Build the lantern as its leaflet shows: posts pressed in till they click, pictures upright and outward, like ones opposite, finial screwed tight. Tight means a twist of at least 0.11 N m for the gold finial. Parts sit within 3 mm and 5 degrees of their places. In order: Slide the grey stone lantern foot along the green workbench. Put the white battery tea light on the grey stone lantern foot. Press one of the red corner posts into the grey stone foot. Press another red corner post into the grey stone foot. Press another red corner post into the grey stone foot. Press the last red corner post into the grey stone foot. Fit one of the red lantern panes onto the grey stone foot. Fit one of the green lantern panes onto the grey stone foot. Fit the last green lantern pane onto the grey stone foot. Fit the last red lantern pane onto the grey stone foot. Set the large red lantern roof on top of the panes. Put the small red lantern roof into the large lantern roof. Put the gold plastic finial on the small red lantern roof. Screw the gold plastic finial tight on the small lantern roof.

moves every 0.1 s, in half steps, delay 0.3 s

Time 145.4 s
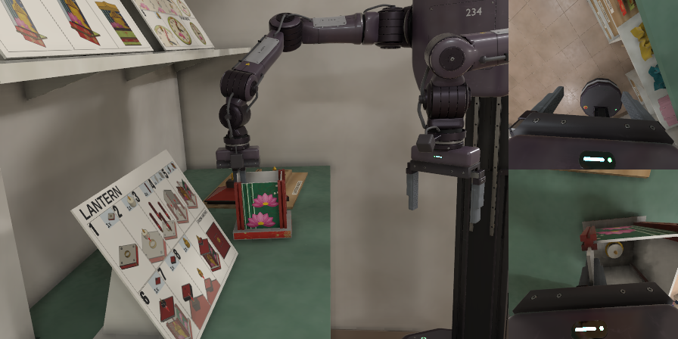C514 R487598557500600500600500494002e527491610 L587582465500600500431500572110e658501453

R502508500
R504506501
R504504501
R504502501
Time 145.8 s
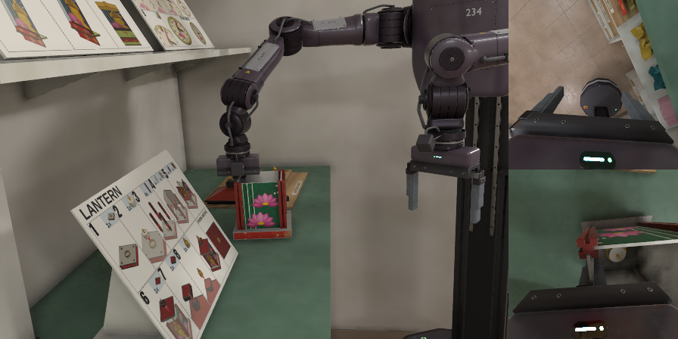C514 R487601557500600500600500494002e527493609 L587582465500600500431500572110e658501453

hold
hold
R502498500
hold
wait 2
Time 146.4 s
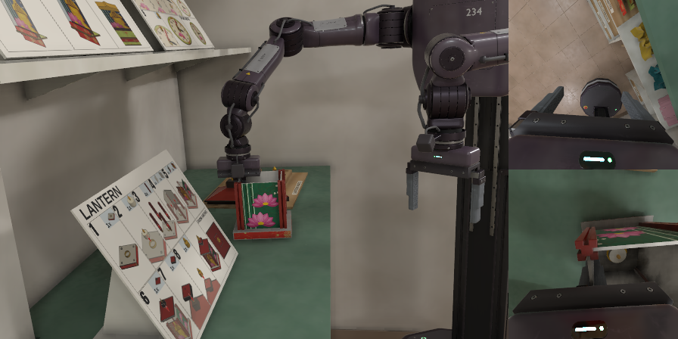C514 R487602557500600500600500494002e527494608 L587582465500600500431500572110e657501453

hold
hold
hold
hold
R504498501500500500515
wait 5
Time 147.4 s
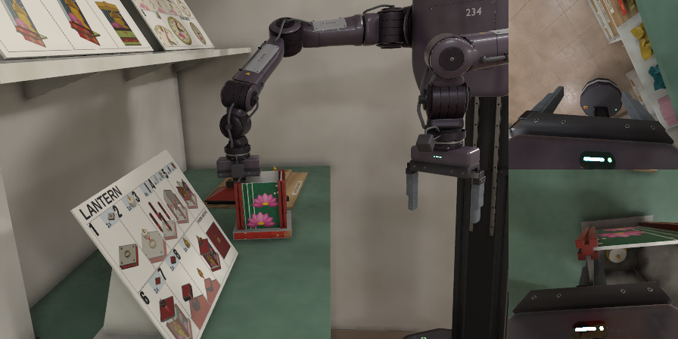C514 R487602557500600500600500494008e527494608 L587582465500600500431500572110e657501453

R502494500
R504482503
R506464503
R504442501
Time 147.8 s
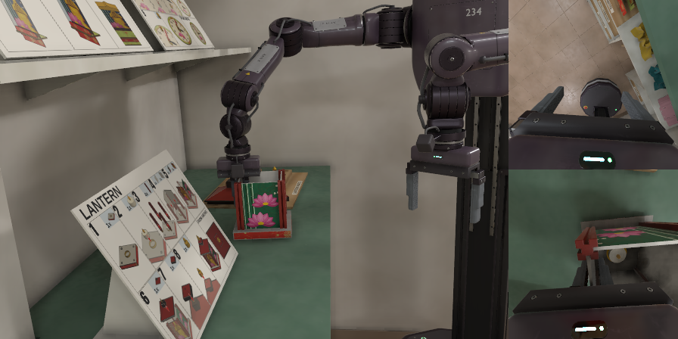C514 R487601557500600500600500494017e527494608 L587582465500600500431500572110e657501453

R504428501
R505428505
R508436515500502500500
R514448530
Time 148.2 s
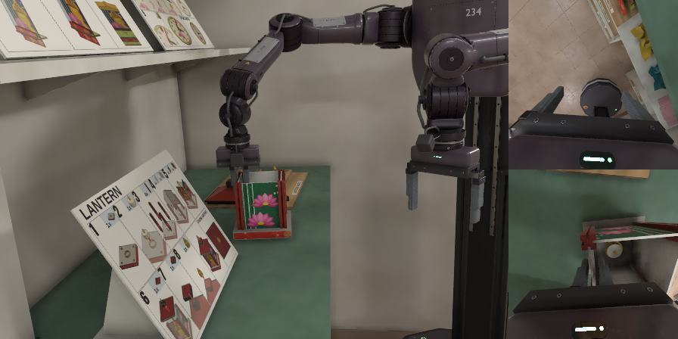C514 R488589557500600500600500494017e527489612 L587582465500600500431500572110e657501453

R522460547500504500500
R527474568e514490560
R529488585502504500540
R526512592500506500500
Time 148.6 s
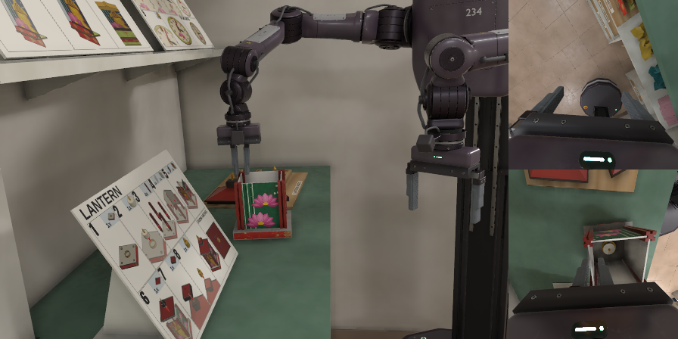C514 R491578565499600499600500491017e529485622 L587582465500600500431500572110e657501453

R518532595500506498500
R506548594500504498500
R493556588500504500500
R475558585502506500500
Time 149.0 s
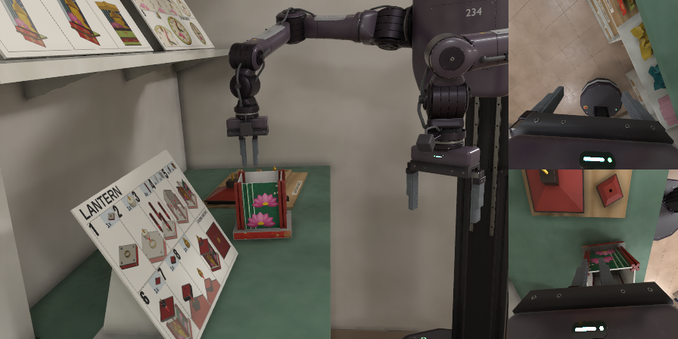C514 R495583585500600499599500488041e535487640 L587582465500600500431500572110e657501453

R461554582502508500500
R449542580500508502500
R447528580500508502500
R456518573500506500500
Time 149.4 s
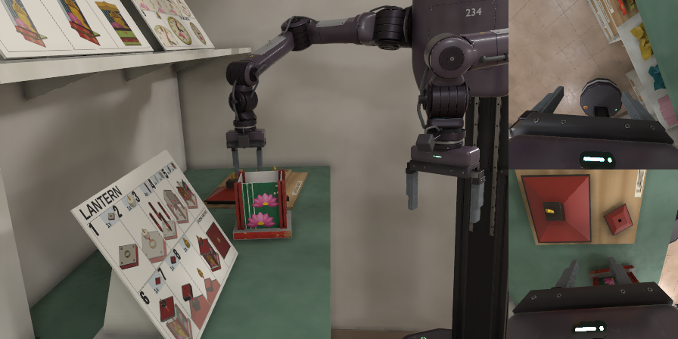C514 R488595604500600500599500483057e539492647 L586582465500600500431500572110e657501453

R468514562500504500500
R479510550
R491506539500502502500
R499502526
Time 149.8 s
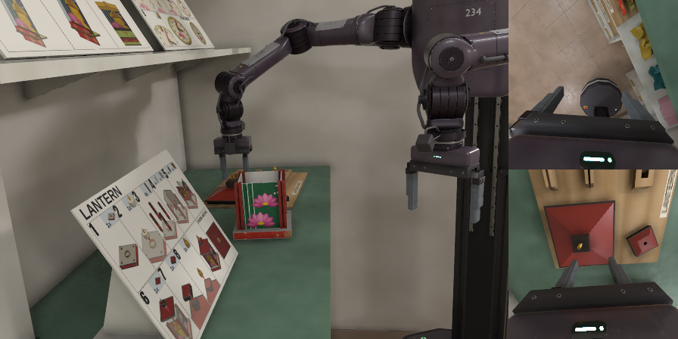C514 R479600618501600500598499479057e538494646 L586582465500600500431500572110e657501453

R502498516
hold
R504498503
hold
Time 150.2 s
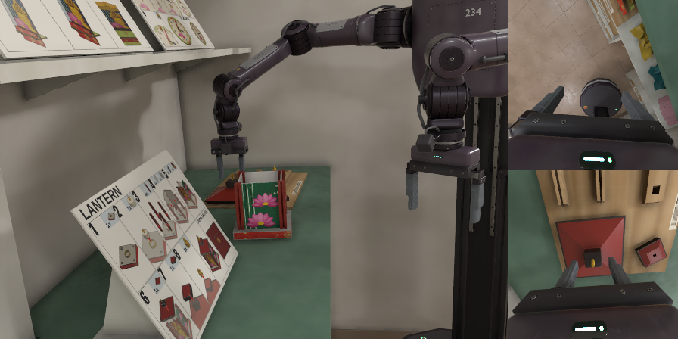C514 R478601624500600499598500478057e539494647 L587582465500600500431500572110e658501453

hold
R504508501
R504518501
R504522501
R502518500
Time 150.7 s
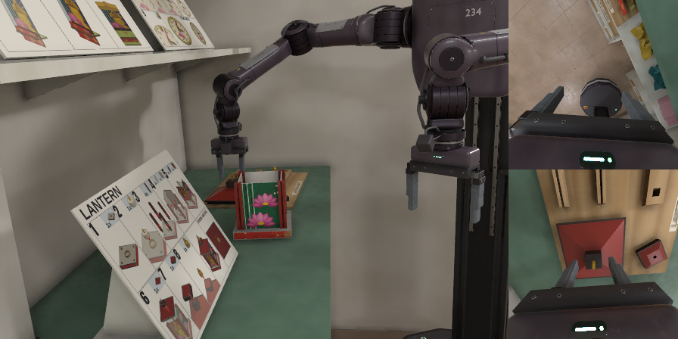C514 R478602624500600500598500478057e539494647 L587582465500600500431500572110e658501453

R502512500
R502508500
hold
hold
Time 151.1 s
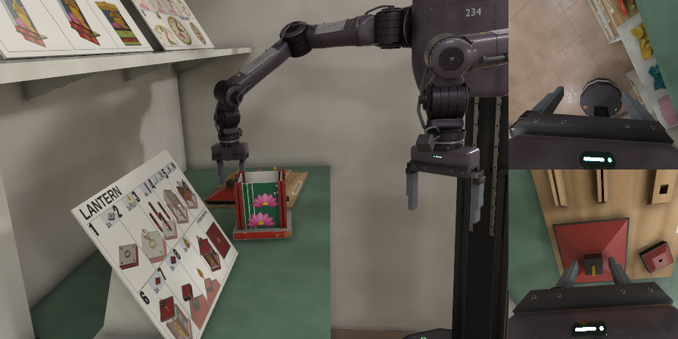C514 R478607625500600500598500478057e538496645 L586582465500600500431500572110e658501453

hold
R504498501500500500460
R504498501500500500460
R504498501500500500460
hold
R502496498500500500460
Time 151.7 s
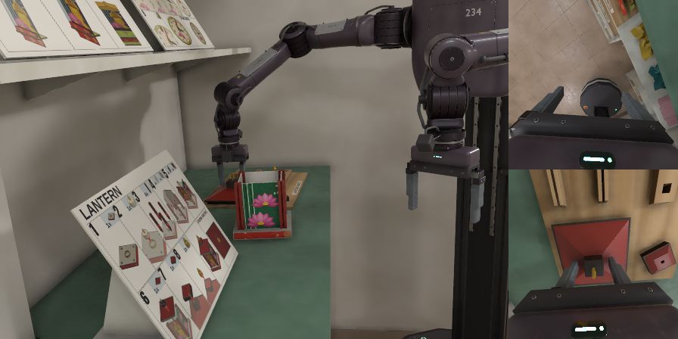C514 R478607625500600500598500478057e537496645 L587582465500600500431500572110e658501453

R502496498500500500466
hold
hold
hold
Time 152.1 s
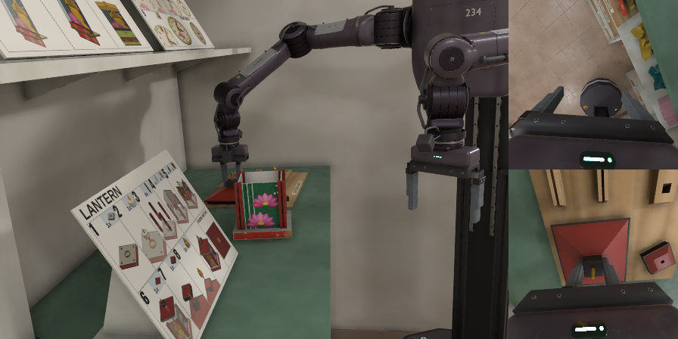C514 R478607624500600500598500478034e537496645 L586582465500600500431500572110e658501453

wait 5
R506484501
R512472502
R531464498500498502500
R549458496500496502500
R570450493500496500500
R584444493500496498500
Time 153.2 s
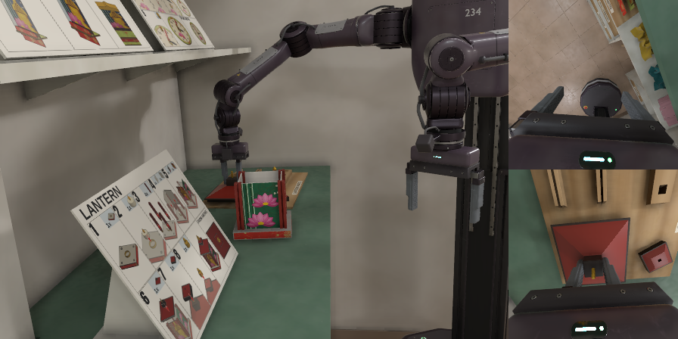C514 R480603624500600500598500479034e540495650 L586582465500600500431500572110e658501453

R588436491500496498500
R584430491500496500500e552508547
R575424484500496500500e540496533
R566422476500496498500e522482519
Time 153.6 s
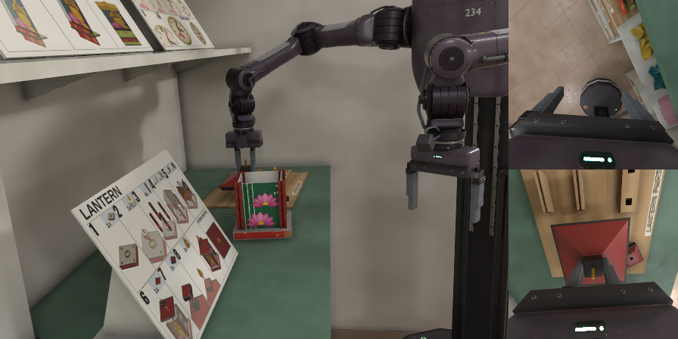C514 R494593623499600500598500482034e553497664 L587582465500600500431500572110e658501453

R544430473500496498500e505466505 Le494500501
R525442475e493456495 Le494500501
R517450476e489456489
R514452474500498498500e486456486
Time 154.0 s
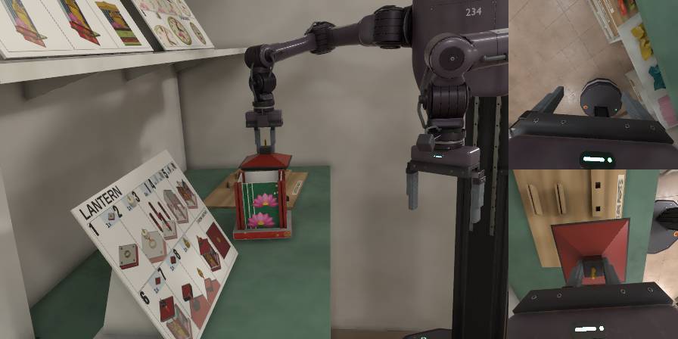C514 R509575618499600500599501485034e561493669 L587582465500600500431500572110e657501453

R510454469e480460481
R503454462500498500500e477460477
R499456462e477462475
R496462457500498500500e471476472
